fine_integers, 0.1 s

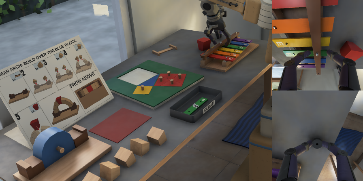R 514 -295 19, 0 0 -100, 17 -99 0, 22, tips 0 -21 145, 0 17 145. L 404 -88 63, -5 -33 -94, 100 -8 -2, 45, tips 0 34 146, 0 -28 146. Base. Camera -365 1478 749, 58 -67 -46, -79 -59 -13
51420,-29500,1932,31273,2641,57,2167,0,-2079,14495,0,1747,14471,40418,-8842,6341,21280,19738,-3886,4527,0,3385,14582,0,-2802,14619,0,0,0

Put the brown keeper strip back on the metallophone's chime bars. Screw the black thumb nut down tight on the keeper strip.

51442,-29489,4146,31271,2648,64,665,0,-313,13787,0,-720,13385,40314,-8828,9094,21275,19738,-3875,0,0,985,13982,0,98,13619,1,2,0
